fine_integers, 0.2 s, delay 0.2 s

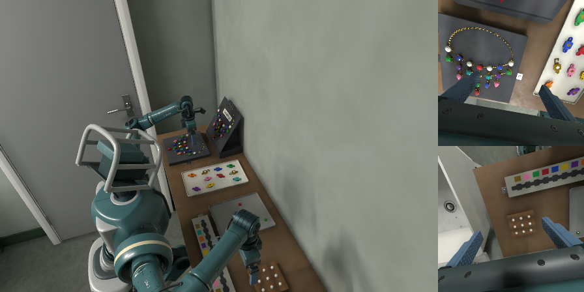R 353 -326 237, 0 0 -100, 0 100 0, 110. L 371 502 149, 0 0 -100, 1 -100 0, 110. Base. Camera 157 -792 1124, 21 75 -63, 95 -31 -5
35318,-32565,23679,1,31416,5,11000,37098,50175,14852,31394,85,78,11000,0,0,0

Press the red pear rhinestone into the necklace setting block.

done
